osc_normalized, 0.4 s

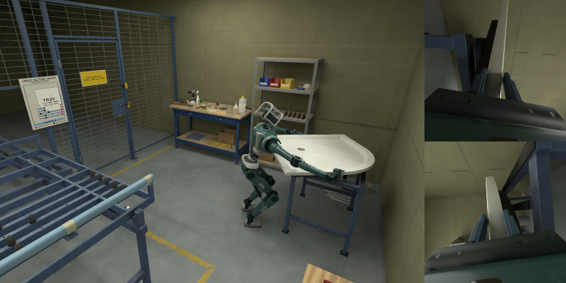R 649 -501 66, 85 52 -10, 1 -21 -98, 36. L 650 499 56, 85 -52 -11, 0 -21 98, 36. Base. Camera -575 -2400 1141, 2 93 -37, 100 -2 0

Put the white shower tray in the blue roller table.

[0.000, 0.000, 0.000, 0.000, 0.000, 0.000, 0.99, 0.000, 0.000, 0.000, 0.000, 0.000, 0.000, 1.00, -0.111, -0.325, 0.127]
